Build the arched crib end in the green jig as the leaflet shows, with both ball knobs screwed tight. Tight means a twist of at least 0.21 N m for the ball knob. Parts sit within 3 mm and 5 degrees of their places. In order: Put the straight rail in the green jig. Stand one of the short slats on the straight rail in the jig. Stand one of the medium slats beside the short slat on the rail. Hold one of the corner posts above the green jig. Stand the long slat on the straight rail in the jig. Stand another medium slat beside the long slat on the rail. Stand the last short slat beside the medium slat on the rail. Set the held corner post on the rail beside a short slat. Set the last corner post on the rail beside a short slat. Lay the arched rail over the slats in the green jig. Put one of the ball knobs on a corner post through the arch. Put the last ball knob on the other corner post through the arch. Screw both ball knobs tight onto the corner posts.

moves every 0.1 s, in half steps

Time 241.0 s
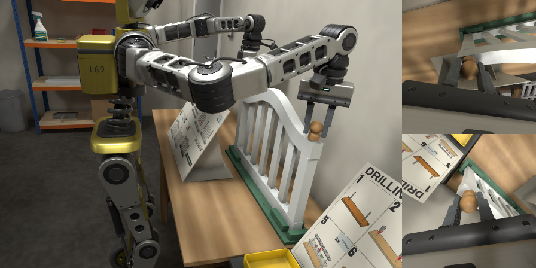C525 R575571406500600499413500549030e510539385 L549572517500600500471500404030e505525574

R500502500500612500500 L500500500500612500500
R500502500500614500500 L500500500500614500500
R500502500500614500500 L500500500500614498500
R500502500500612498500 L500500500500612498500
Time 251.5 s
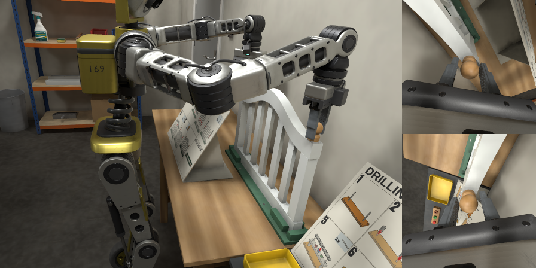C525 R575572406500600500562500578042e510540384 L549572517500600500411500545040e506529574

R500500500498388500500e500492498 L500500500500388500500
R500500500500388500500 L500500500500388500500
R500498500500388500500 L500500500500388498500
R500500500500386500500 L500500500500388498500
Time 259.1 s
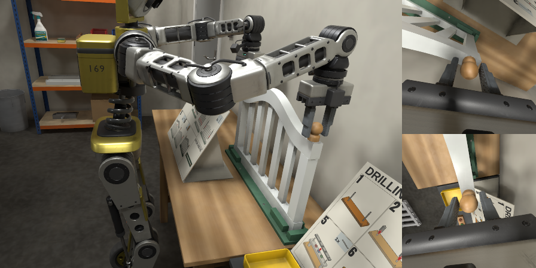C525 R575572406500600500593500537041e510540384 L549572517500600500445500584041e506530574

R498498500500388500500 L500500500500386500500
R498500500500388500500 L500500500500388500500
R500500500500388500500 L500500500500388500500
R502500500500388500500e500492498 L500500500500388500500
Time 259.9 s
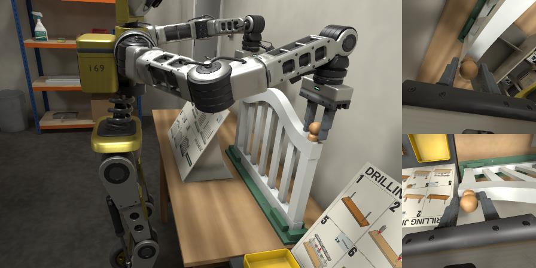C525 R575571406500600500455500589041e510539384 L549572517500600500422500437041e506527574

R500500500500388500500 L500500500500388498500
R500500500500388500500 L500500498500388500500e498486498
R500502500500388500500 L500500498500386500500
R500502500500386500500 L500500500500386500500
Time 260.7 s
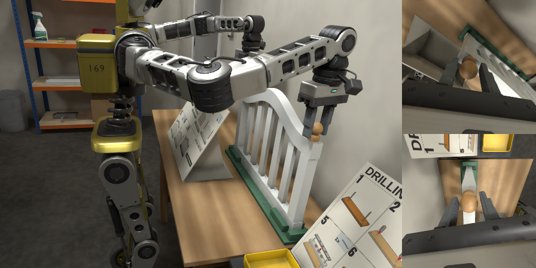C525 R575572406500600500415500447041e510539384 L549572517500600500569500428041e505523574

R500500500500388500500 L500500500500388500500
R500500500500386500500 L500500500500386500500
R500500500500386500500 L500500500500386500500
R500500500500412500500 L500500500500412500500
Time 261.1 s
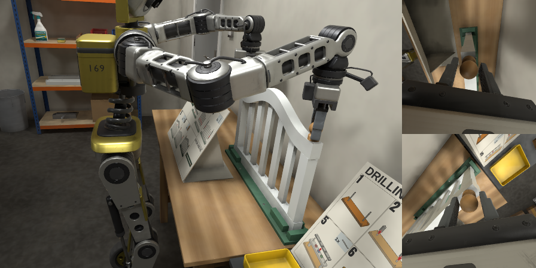C525 R575572406500600500472500404041e510539384 L549572517500600500600500493041e505521574

R500500500500456500500 L500498500500456500500
hold
L500500500
R500500500498502500494 L500502500500502500494
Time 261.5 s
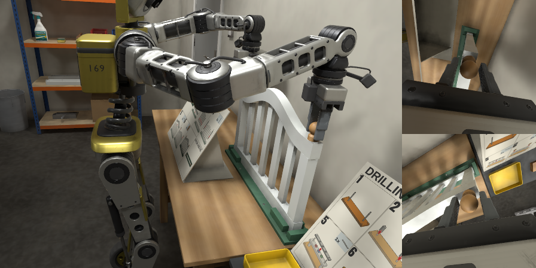C525 R575572406500600500502500400041e510539384 L549572517500600500597500522041e505521574

hold
R500500500500500500500 L500500500500500500494
R500500500500500500494
L500500500500500500494
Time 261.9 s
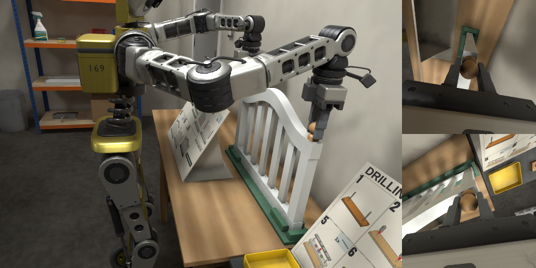C525 R575572406500600500501500400031e510539384 L549572517500600500598500522031e505521574

R500500500500500500494
L500500500500500500494
R500500500500500500494
R500500500500524500500 L500498500500524500500
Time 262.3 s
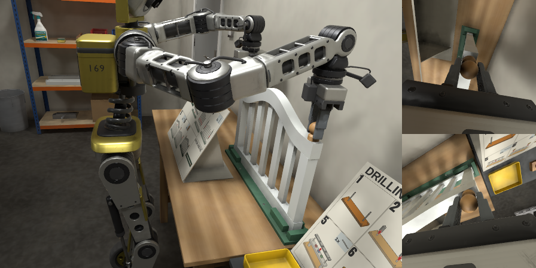C525 R575572406500600499500499400030e510539384 L549572517500600500598500520030e505521574

R500500500500564500500e500494500 L500498500500564500500e500502498
R500500500500594500500 L500500500500594500500
R500500500500604500500 L500500500500604500500
R500500500500604500500 L500500500500604500500
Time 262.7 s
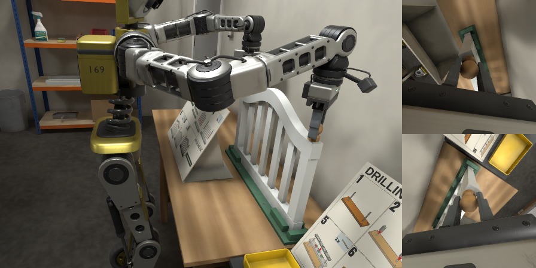C525 R575572406500600499437499422030e510539384 L549572517500600500589500455030e505522574

R500500500500604500500 L500498500500604500500
R500500500500604498500 L500498500500604500500
R500500500500604498500 L500498500500604500500
R500500500500604498500 L500498500500606500500
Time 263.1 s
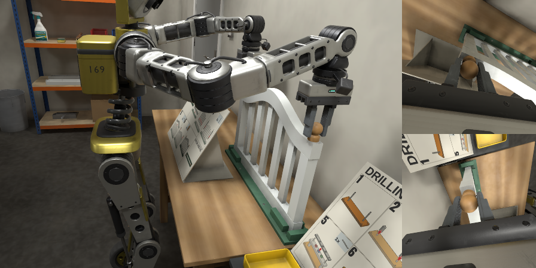C525 R575572406500600499401500487030e510539384 L549572517500600500533500406030e505524574

R500500500500606500500 L500498500500606500500
R502500500500606498500 L500498500500604500500
R500500500500604498500 L498498500500604500500
R500500500500604498500e497496496 L498498500500606500500
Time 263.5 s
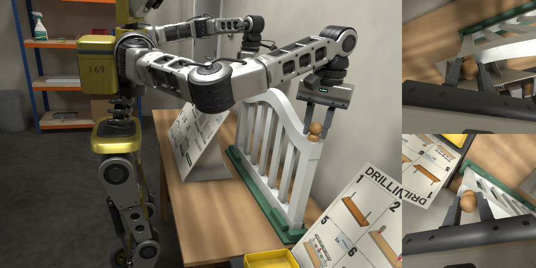C525 R575572406500600499420500560030e510540384 L549572517500600500458500409030e506526574

R500500500500604498500 L500498500500606500500
R500500498500582500500 L500498500500582500500
R500500498500542500500 L500500500500540500500
hold
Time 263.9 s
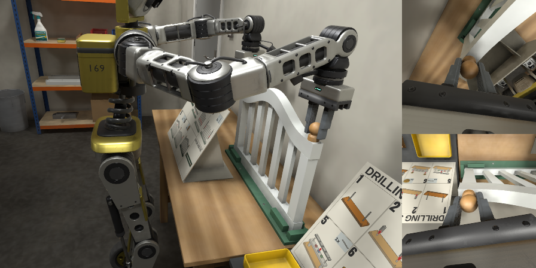C525 R575572406500600500456500590030e510539384 L549572517500600500421500438030e506527574

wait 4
R500502500
hold
hold
R500502498500538500500 L500498500500538500500
R500502498500574500500 L500498500500576500500
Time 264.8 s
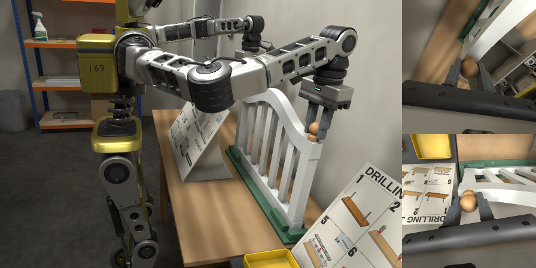C525 R575572406500600500465500594030e510539384 L549572517500600500415500447030e506527574

R500502498500590500500 L500498500500590500500
R500502498500592500500 L500498500502590500500
R500502500500592500500 L500498500502592500500
R500502500500592500500 L500498498500592500500
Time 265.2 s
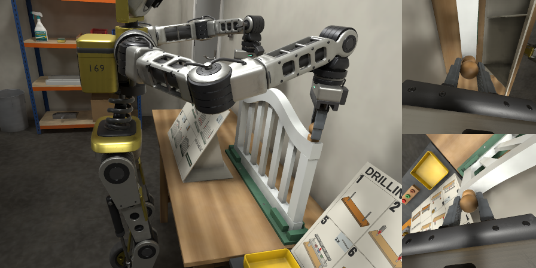C525 R575572406500600500531500595030e510540384 L549572517500600500401500511030e506528574

R500502500500592500500 L500498498500592500500
R500502500498592500500 L500500500500592500500
R500502500498592500500 L500500500500592500500
R500502500500594500500e499496496 L500500500500592502500
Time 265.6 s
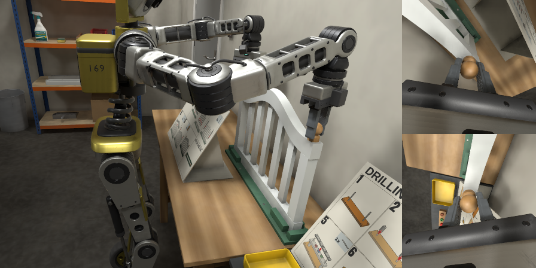C525 R575572406500600499583501556031e510540385 L549572517501600500429501570030e506529574

R500500500500594500500 L500500500500594500500
R502500498500594500500 L500500500500594500504
R502500500500592498500 L500500500500592500500
R500500500500592498500 L500500500502592500504
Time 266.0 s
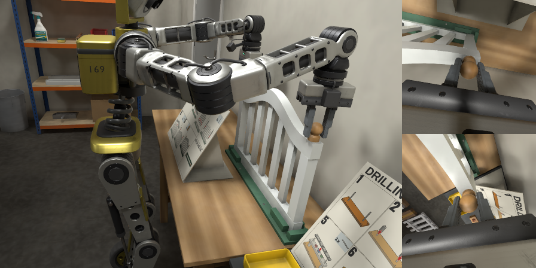C525 R575572405500600500600500491031e510540384 L549572517500600500488500599030e506531574

R500500500500594500500 L500500500502594500504
R500500500500588500504 L500500500500586500500
R500500500500556500500 L500502500500554500500
R500500500500520500504 L500502498500522500500
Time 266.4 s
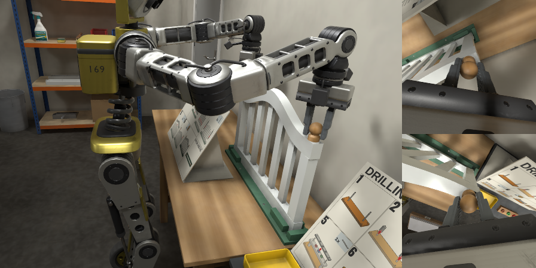C525 R575572406500600499579500439030e510541384 L549572517500600500543500590030e506531574

hold
L500502500500502500504
hold
hold
R500500500500502500514 L500502500500500500514
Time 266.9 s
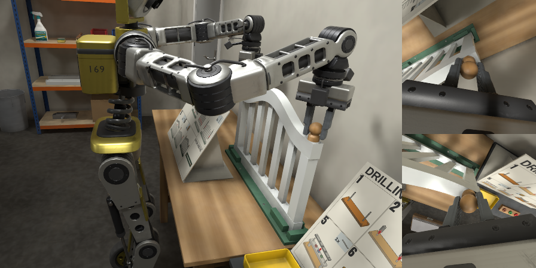C525 R575572406500600499578500438030e510541384 L549572517500600500545500589029e506531574

R500500500500502500511 L500502500500500500511
hold
hold
L500498500
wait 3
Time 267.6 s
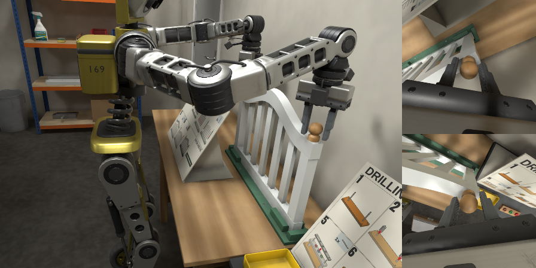C525 R575572405500600499578500437041e510541384 L549572517500600500545500589040e506531574

R500500500500482500500 L500500500500456500500
R500500500500466500500 L500500498500410500500
R500500500500460500500 L500500498500390500500
R500500500500460500500 L500500500500390500500
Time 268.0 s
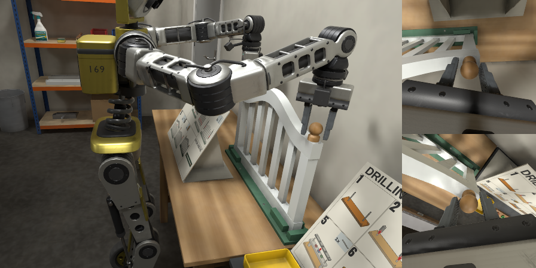C525 R575572406500600499589500454041e510541384 L549572517500600500494500600040e506531573

R500500500500460500500 L500500502500390500500
R500500500500460500500 L500500502500388500500
R500500500500460500500 L500500500500388500500
R500500500500460500500 L500500498500390498500
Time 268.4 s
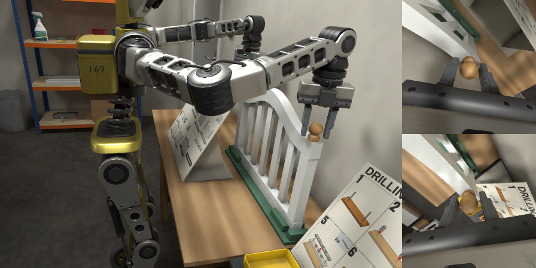C525 R575572406500600500598500482041e510541384 L549572517500600500423500564040e506530574

R500500500500460500500 L500500498500390498500e498488502
R500500500500460500500 L500500500498388500500
R498500500500460500500 L500498502498388500500
R498502500500462502500 L502500502500396500500
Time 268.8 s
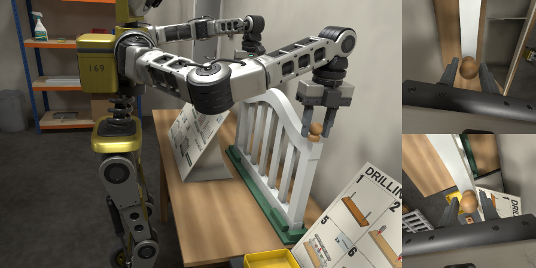C525 R575572406500600500600500508041e510540384 L549572517500600500400500498040e506528574

R500500500500476500500 L502500500500436500500
R502500500500492500500 L500500498500476500500
hold
R500500500500500500460 L500500500500500500460
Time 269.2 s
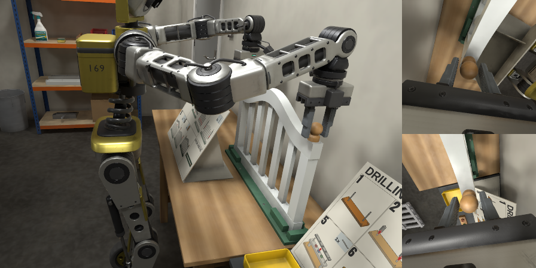C525 R575572406500600500597500523041e510540384 L549572517500600500409500459040e506528574

hold
hold
hold
R500500500500502500500 L500500500500506500500
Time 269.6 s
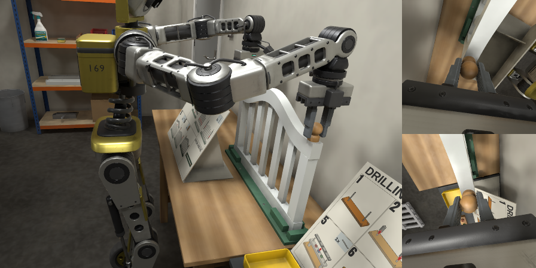C525 R575572406500600500597500523030e510540384 L549572517500600500408500460029e506528574

R500500500500512500500 L500500500500532500500
R500500500500522500500 L500500500500558500500
R500500500500528500500 L500500500500574500500
R500500500500528500500 L500500500500576500500
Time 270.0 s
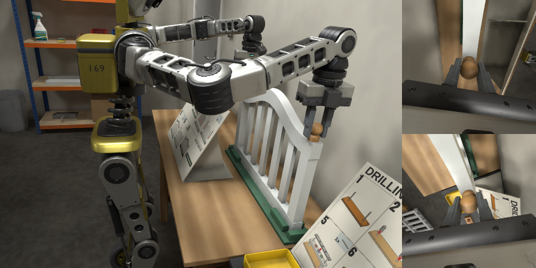C525 R575572406500600500600500508029e510540384 L549572517500600500400500500030e506528574

R500500500500528500500 L500502500500576500500
R500500500500530500500 L500502500500574500500
R500498500500530500500 L500502500500576500500
R500498500500530500500 L500502500500578500500
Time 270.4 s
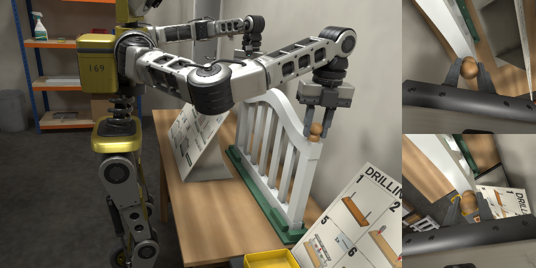C525 R575572406500600500599500489029e510540384 L549572517500600500414500551030e506529574

R500500500500530500500 L500502500500578500500
R500500498500530500500 L500500502500576500500
R500500500500530500500 L500500502500574500500
R500500500500530500500 L500500500500574500500
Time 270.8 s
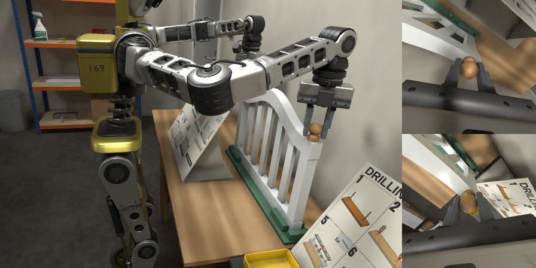C525 R575572406500600500595500469030e510540384 L549572517500600500453500588030e506530574

R502500500500530500500 L498500500500576500500
R502500500500528500500 L498500500500578500500
R500500500500528500500 L500500500500576500500
R500500500500528500500 L502500500500574500500
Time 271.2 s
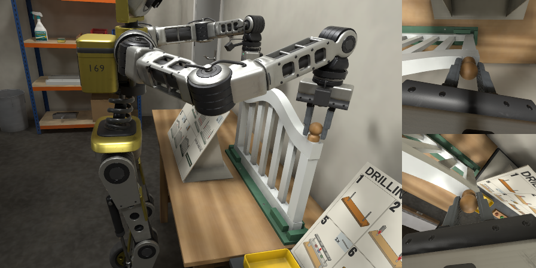C525 R575572406500600500587500450030e510541384 L549572517500600500505500600030e506530574

R500500500500528500500 L500500500500576500500
R500500500500526500500 L500500500500572500500
R500500500500516500500 L500500498500546500500
L500500498500518500500
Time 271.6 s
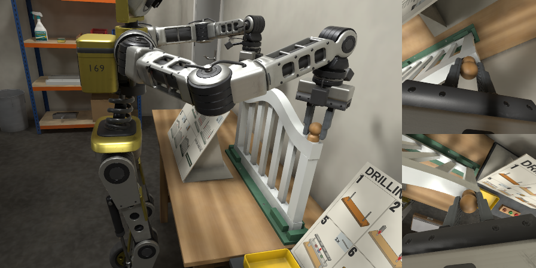C525 R575572406500600500578500438029e510541384 L549572517500600500544500590029e506531574

hold
hold
R500500500500502500521 L500500500500500500521
hold
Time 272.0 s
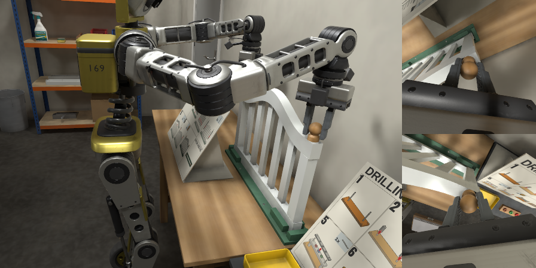C525 R575572406500600500578500438030e510541384 L549572517500600500545500589029e506531574

hold
L500500500
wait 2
R502492500 L500494500
R502482500500500500506 L500486498500500500505
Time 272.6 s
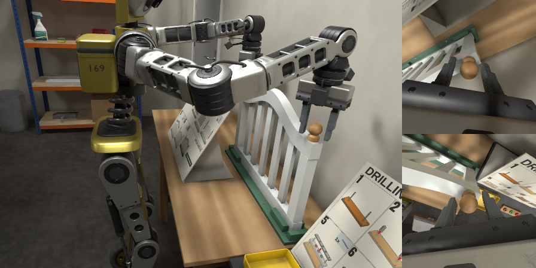C525 R575572405500600500578500437050e510541385 L549572517500600500545500589050e506531574

R500468500 L500474498
R498458500e503476504 L498464498e499490494
R496456501500500498500 L498460500e495466495
R491458495499500496503e491474495 L498462502e490454499
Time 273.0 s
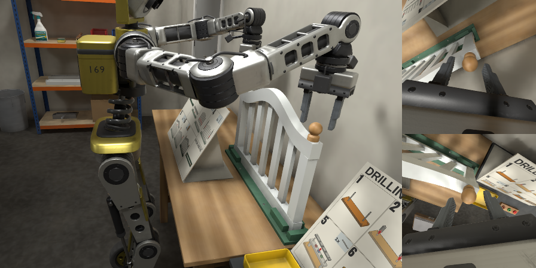C525 R575565406500600500578500437056e511537385 L548566516500600500545500589055e506527573

R476468487501498492500 L491464507501500496500
R459478477504500487505 L478468513503500492507
R447484469506500483500 L464472521502500488500
R443488465506500481504 L455476526504500483506
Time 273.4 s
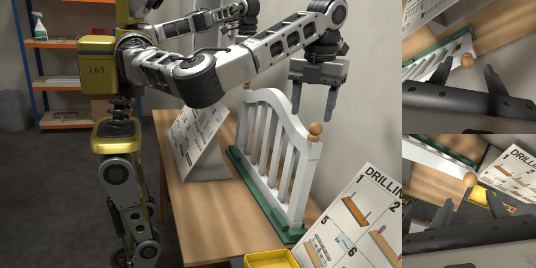C525 R567558401509600502578494437064e501536378 L544558519506600501545496589062e503521577

R441490465504500481500 L451478527504500483500
R443490469504500483500 L451480525504500483500
R456492475504500485500 L462484519502500488500
R471494482503500490500 L476490513503500492500
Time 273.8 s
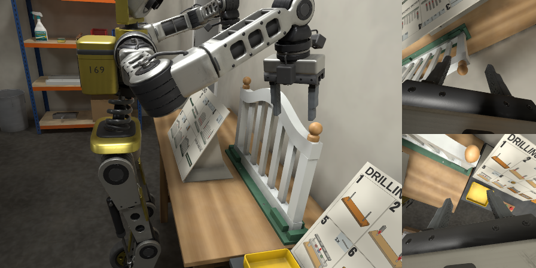C525 R556556395522597504576485437068e484537370 L534554524518598504544489589068e497518587

R487498490 L489496506
R497500496500500500505 L496500503500500500505
hold
L502500500500500500497
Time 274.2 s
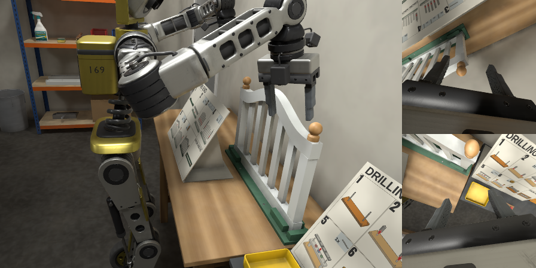C525 R554556393524597505576484437073e481538369 L533553525520598504544487589073e496517588

R500500500500500500497
hold
hold
hold
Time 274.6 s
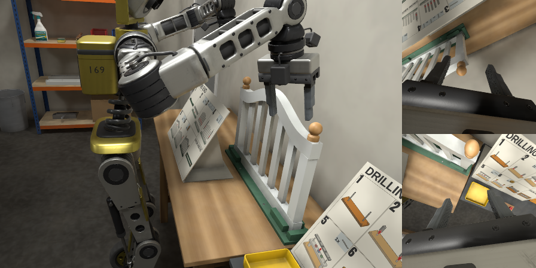C525 R554556393524597505576484437070e481538369 L533553525520598504544487589070e496517588

hold
hold
hold
hold
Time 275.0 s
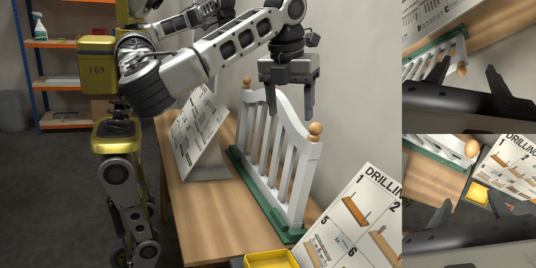C525 R554556393524597505576484437070e481538369 L533553525520598504544487589070e496517588

hold
hold
hold
hold
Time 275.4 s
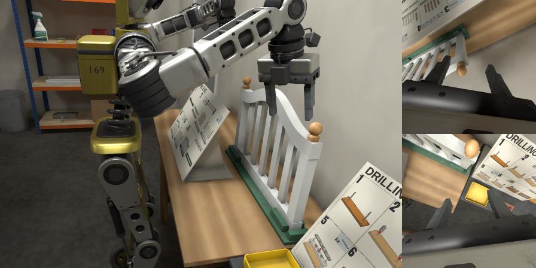C525 R554556393524597505576484437070e481538369 L533553525520598504544487589070e496517588

done
